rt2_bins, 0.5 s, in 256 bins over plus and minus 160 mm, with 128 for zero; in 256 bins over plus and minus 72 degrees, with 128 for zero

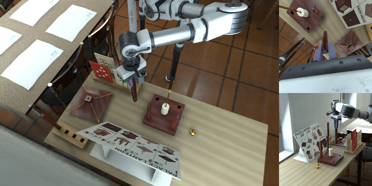R 604 -33 285, 0 0 -100, 76 -64 0, 17. Base. Camera 995 98 929, -47 -12 -88, -21 98 -3

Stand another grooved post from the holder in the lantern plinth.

0 84 200 105 128 128 165 254 128 128 128
